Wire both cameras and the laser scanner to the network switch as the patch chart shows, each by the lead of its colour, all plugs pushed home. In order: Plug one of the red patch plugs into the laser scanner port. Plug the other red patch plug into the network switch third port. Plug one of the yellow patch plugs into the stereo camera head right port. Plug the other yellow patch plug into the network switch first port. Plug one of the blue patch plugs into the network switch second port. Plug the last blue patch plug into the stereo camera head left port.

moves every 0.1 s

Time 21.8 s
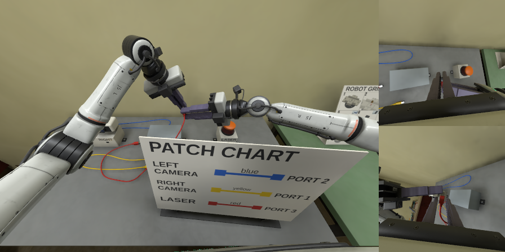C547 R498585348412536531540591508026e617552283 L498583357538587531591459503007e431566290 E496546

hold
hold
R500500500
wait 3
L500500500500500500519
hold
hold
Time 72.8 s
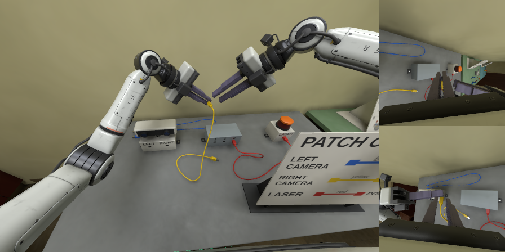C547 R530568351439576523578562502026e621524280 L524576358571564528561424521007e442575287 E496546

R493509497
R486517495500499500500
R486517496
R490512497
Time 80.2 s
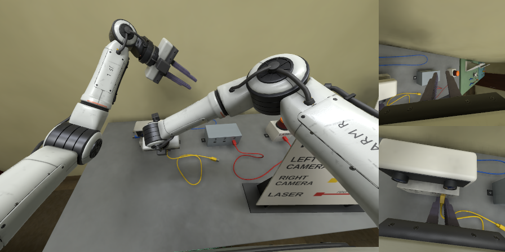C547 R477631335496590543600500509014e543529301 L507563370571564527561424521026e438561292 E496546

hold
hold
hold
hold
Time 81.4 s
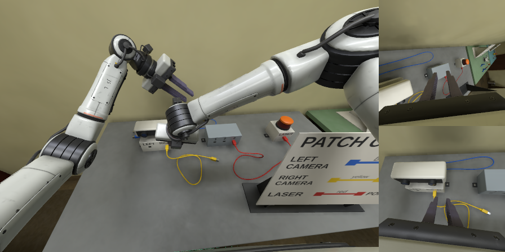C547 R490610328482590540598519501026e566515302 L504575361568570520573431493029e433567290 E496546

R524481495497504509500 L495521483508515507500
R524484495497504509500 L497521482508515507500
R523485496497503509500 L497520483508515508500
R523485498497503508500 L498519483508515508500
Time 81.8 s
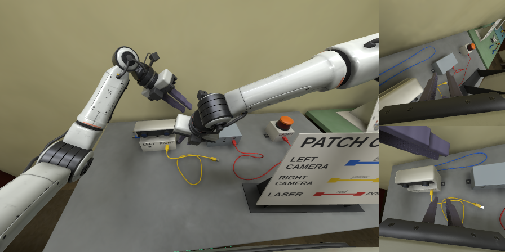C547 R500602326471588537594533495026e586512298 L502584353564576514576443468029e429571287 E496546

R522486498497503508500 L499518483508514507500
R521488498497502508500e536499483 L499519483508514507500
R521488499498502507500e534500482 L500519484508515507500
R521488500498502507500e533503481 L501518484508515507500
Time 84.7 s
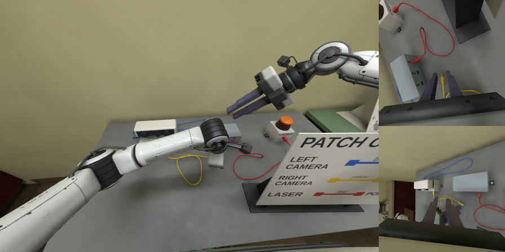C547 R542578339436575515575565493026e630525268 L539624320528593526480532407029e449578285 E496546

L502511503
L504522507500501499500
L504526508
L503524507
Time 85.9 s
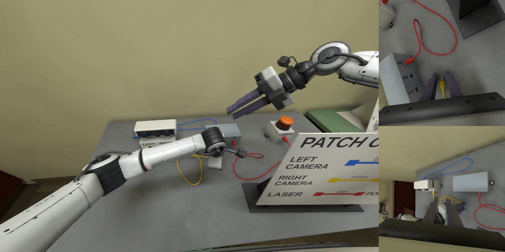C547 R542578339436575515575565493026e630525268 L541637324528593525480531407028e451581283 E496546

hold
hold
hold
hold
hold
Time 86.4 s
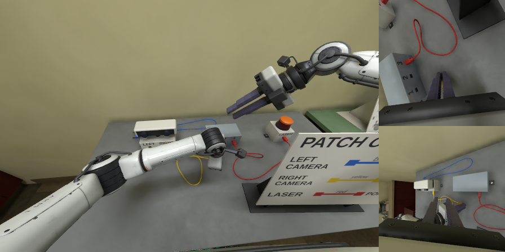C547 R542578339436575515575565493026e630525268 L541637324528592525480532407007e450581283 E496546

R499500500 L495480501498495497500e495499502
R498500499e499496500 L491461502495490495500e492495505
R497499499 L489460502492488494500e492493505
R496499499 L488470502491487493500
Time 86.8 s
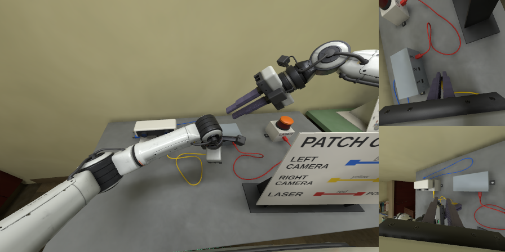C547 R542577339436575515575565493026e630524268 L537625324531592523493526404007e447580284 E496546

R496500499 L488477503491486493500
R496500499 L488481503491485493500
R496499499 L488483503491485493500
R496499499 L488484503491486493500
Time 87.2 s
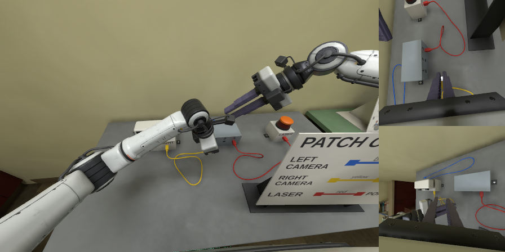C547 R540577338436575515575565493026e629524269 L532615325537591518517512402007e442580284 E496546

R496499499 L488485504491486493500
R495500499 L489487504491485493500
R495500499 L488488503491485493500
R495500499 L488488503491486493500
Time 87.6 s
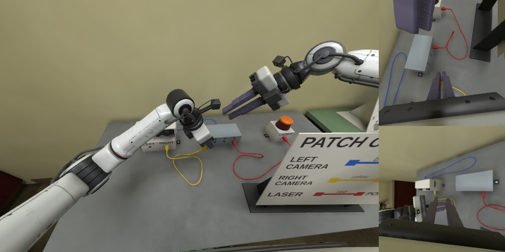C547 R538577338436575515575565493026e629523269 L526609327544589514539495408007e438581282 E496546

R495499499 L488488504491486493500
R495499499 L488488505491486493500e495506495
R495499498 L488489504490486493500
R495500498 L488490504490486493500
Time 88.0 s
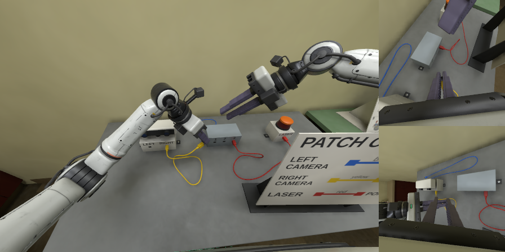C547 R536577337436575515575565493026e628523270 L521604329551585512557477421007e435584280 E496546

R494500498 L489490505491486493500
R493500498 L489489505491486493500
R493499499 L489489505490486493500
R493499499 L489490506490486493500
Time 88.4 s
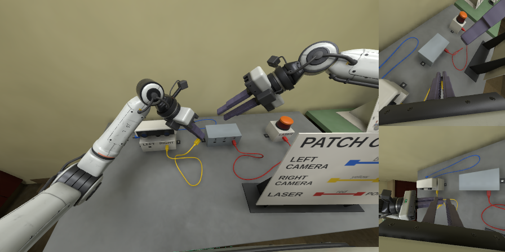C547 R533577336436575515575565493026e627522271 L516599331558581511568460439007e432585278 E496546

R493499498 L489490507490486493500
R493499498 L490490506490487493500
R492499497 L490490506490487493500
R491499497 L491489507490486493500
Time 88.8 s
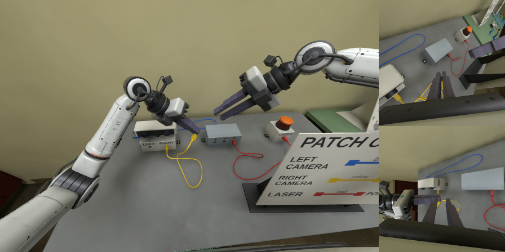C547 R530576335436575515575565493026e626521273 L511595334564576512574444462007e430587277 E496546

R490499497 L493489508490487492500e502504497
R489499497 L494489509490487492500
R488500497 L497488509489487492500
R486499497 L501486509489488493500
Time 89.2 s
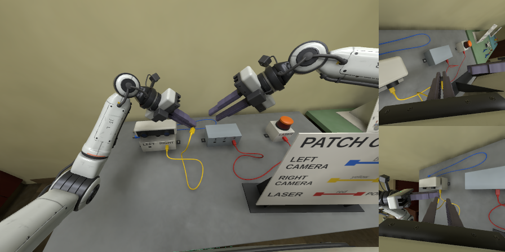C547 R525576334436575515575565493026e624520275 L508589337570570514571431487007e431588276 E496546

R487499497 L507486509491490494500
R489499497 L512486508494492495500
R493499498 L512488505496495497500
R497499499 L509492503
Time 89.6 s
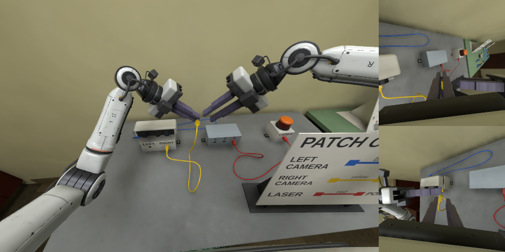C547 R520575333436575515575565493026e622519277 L512583341574566515566425503007e435586279 E496546

L505496501500499499500
R499500500 L502498500
L500499500500500500500
hold
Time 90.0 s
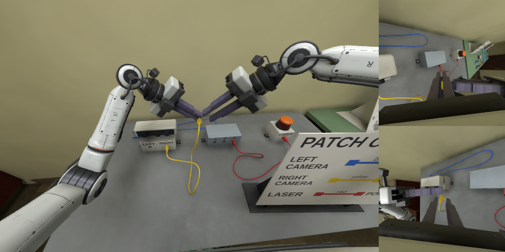C547 R519575333436575515575565493026e622519277 L514582341574565516566425504007e436585279 E496546

hold
hold
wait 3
R492508499498502500500
R485516499496505500500
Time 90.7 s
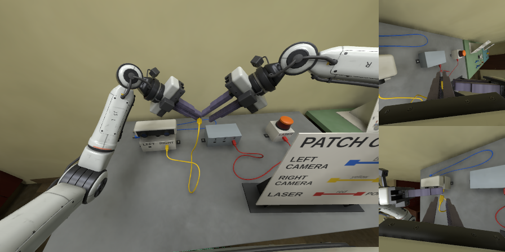C547 R518577333436575515575565491026e621519278 L514582341574566515566425504007e436585279 E496546

R485517498496505500500
R489512499497503499500
R493507499498502500500
R496504500
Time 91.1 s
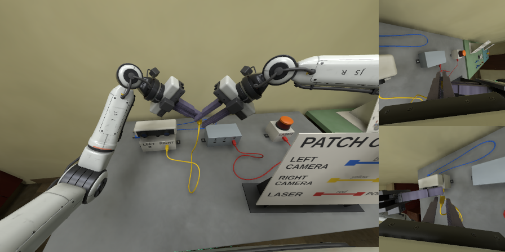C547 R513582332437576514575564484026e617518282 L514582341574566515566425504007e436585279 E496546

hold
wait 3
R500500500500500500474
hold
hold
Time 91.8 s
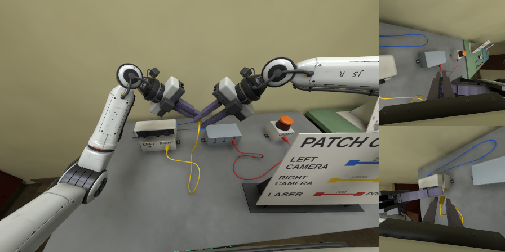C547 R512583332437576515574565484023e617518282 L514582341574565515566425504007e436585279 E496546

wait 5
L500500500500500500519
hold
hold
hold
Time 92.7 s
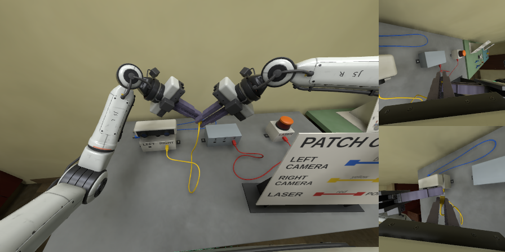C547 R512583332437576515574565484014e617518282 L514582341574565515566425504017e436585279 E496546

hold
hold
L495496500
L487489500
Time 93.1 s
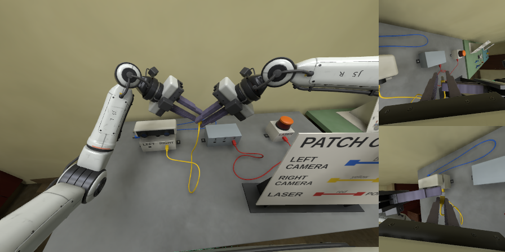C547 R512583332437576515574565484014e617518282 L512581341574566515566425504026e435585279 E496546

R499506502499499498500 L485487500
R497517506498497495500e485498513 L491492500
R501527507498494491500 L495497500
R508533503498493487500 L497498501
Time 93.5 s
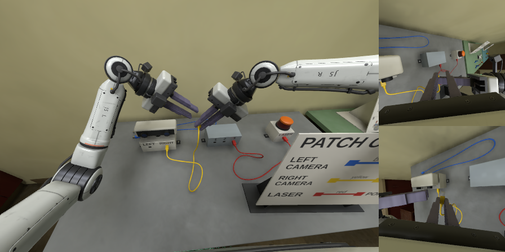C547 R513592334444583508582556487014e612518286 L508578341574565516566425504026e433583280 E496546

R515533497499493485500 L497498500
R520531492501493484500 L497497500
R523528490503493483500 L498497500
R525527488504494483500 L498498500
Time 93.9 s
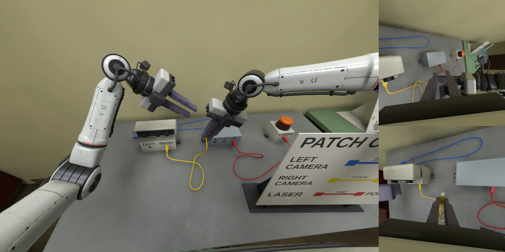C547 R522605331466594506594534498014e606517290 L507577341574566515566425504026e432583280 E496546

R526527487505495483500 L498499500
R527527487506495484500e493495503 L498498500e503501501
R526530488507495484500e496509505
R525535489508496485500e498519507 L499499500
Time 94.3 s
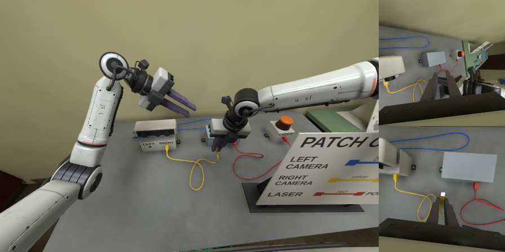C547 R534618325489598514599510507014e604516292 L506576341574565515566425504026e433583281 E496546

R520535493507497488500e497523508
R512529497504498493500e496521507
R505520500502499497500e496514505
R502512501501500499500e497508503
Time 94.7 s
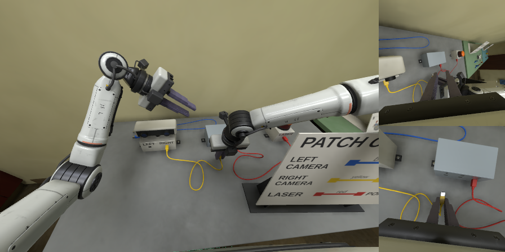C547 R538630324498598519600500510014e602525294 L506576341574565515566425504026e433583281 E496546

R500505501
R500502500
hold
hold
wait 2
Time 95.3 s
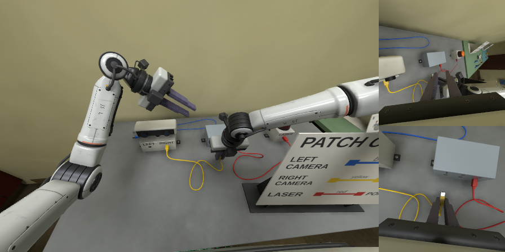C547 R538631324498598519600500509014e602526295 L506576341574565515566425504026e433583281 E496546

R498500507
R497500514
R497500522
R498500527
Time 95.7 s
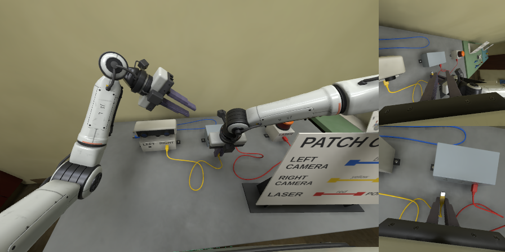C547 R537631330498598519600500509014e600526296 L506576341574566515566425504026e433583281 E496546

R498500522
R498500514
R499500509
R500499507
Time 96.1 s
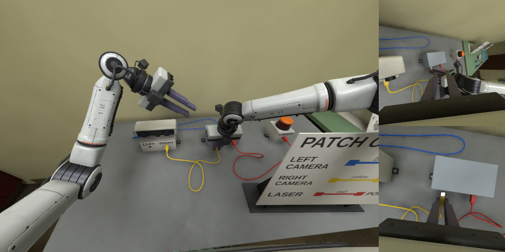C547 R537631337498598519600500509014e598528297 L506576341574566516566425504026e433583281 E496546

R500499507
R499500508
R499499510
R498499511
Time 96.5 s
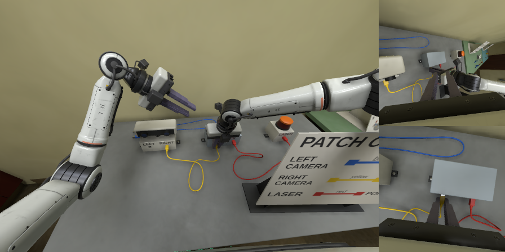C547 R537631340498598518600500510014e597528298 L506576341574565516566425504026e433583281 E496546

R498500512501500500500
R498500514
hold
R499500509 L500501501
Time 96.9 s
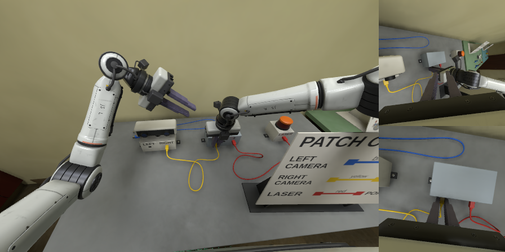C547 R536631341499599517600500509014e595529299 L506576341574565516566425504026e433583281 E496546

R499500504
R500500499
R500499497
hold
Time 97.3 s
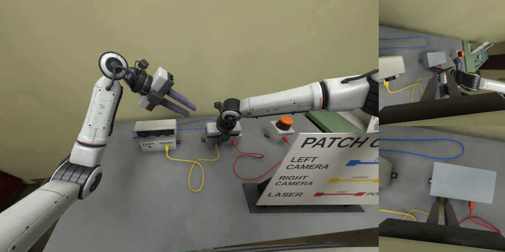C547 R537631341498598519600500510014e597528298 L506576341574566515566425504026e433583280 E496546

hold
R499499498500500500512 L500499499500500500503
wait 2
L500500500
hold
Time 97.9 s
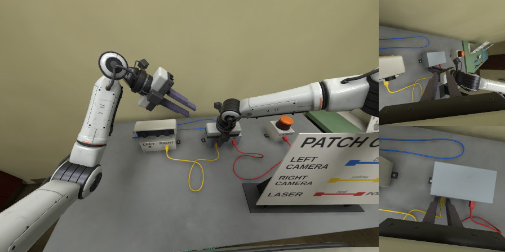C547 R536631340498598519600500510026e597528298 L506576341574566515566425504026e433583281 E496546

hold
R501497498 L498500500
R504479491e510485493 L491500501499497500500
R506461483500498501500e518474486 L481501502498494501500
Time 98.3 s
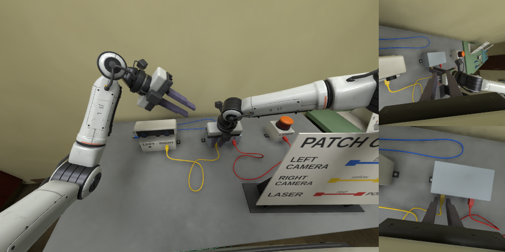C547 R537627339498598519600500510026e598526296 L505576341574566516566425506029e432583280 E496546

R508456478500495502500 L467502504496490502500
R510461477501493504500 L455503506494486502500e467497492
R508467481501491505500 L452505507493484502500e464496490
R505473486501489506500 L453506507493483503500e473498490
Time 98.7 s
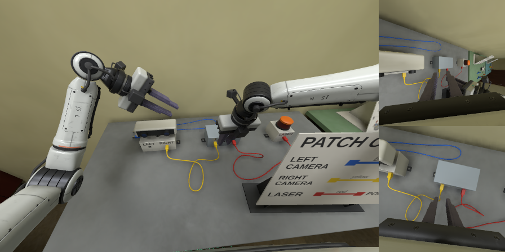C547 R541609330490597521598505520026e611517287 L487577344568569525565428525029e420582277 E496546

R502477490501487507500 L455507507493483503500e476498490
R500479493502486508500 L457508507493483503500e471494489
R497480496502485508500 L459509507493483503500e474495489
R495480499502484508500 L461510507494483502500
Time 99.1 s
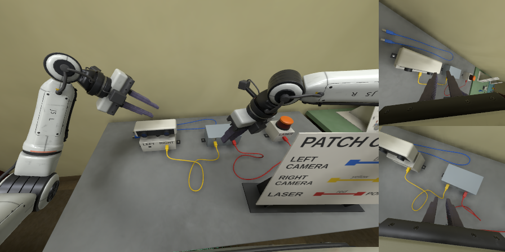C547 R541599326475595520590515540026e622518277 L468580346557575534558434548029e408581272 E496546

R493482501501484508500 L463512507494483502500
R492483503501484508500 L465513506493483503500
R490482506501484507500 L466514506493483503500
R488482507501484507500 L468514506494483503500
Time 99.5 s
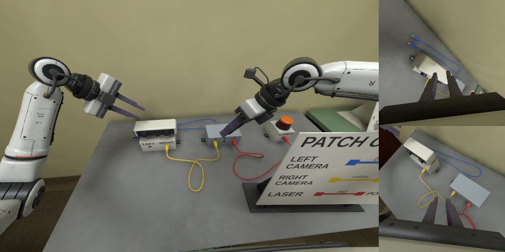C547 R537591328459590514575524561026e625521274 L452586349545580540544442568029e403580268 E496546

R486483509501484506500 L470515506494482503500
R486482511501485505500 L472517506493482502500
R484482513501486503500 L474519506493483502500
R483482515501486502500 L475520506494483503500e502503498
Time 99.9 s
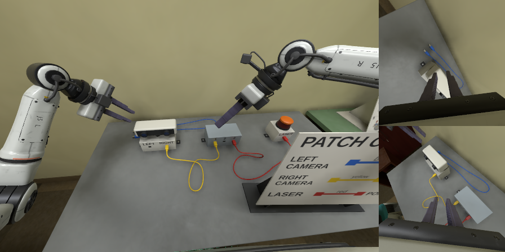C547 R531583332451587504557528577026e620521280 L439593352531586541525451583029e401580266 E496546

R481482518500488500500 L477521505494483503500
R480482521499490499500 L480522505494483502500
R478482523499491496500 L482524505494483502500
R477481525499493494500 L484526505494482503500e501500501
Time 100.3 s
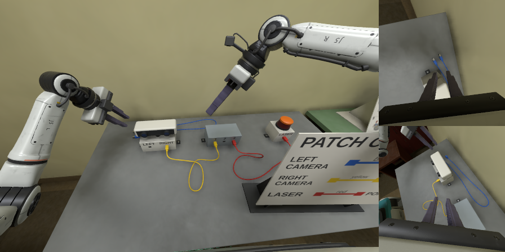C547 R522575341453588495543529585026e606518291 L430604354517590539504460591029e402582266 E496546

R475480528498496491500 L486530505494482503500e499498501
R475481530498498488500 L489533504494483502500
R478484527499500487500 L493533503495487502500
R484488521500501489500 L497530503497491502500
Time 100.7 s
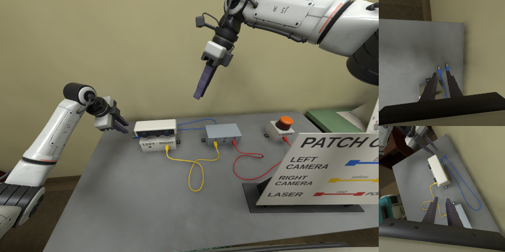C547 R511567353467594489544525586026e577513300 L425618356505594533482468593029e404583266 E496546

R492493513500502493500 L499521501499494501500
R497497506 L500513500
R500499503501501499500 L500506500
hold
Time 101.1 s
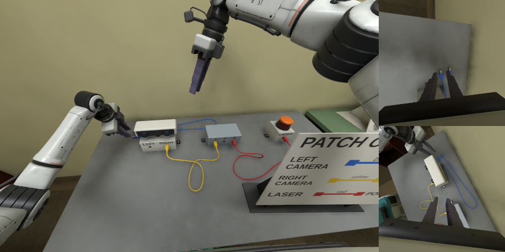C547 R509565357473596489546522586026e566512301 L425625356503595533477469592029e405585265 E496546

L500500500
hold
hold
L501510501500495500500
L501520503500491500500
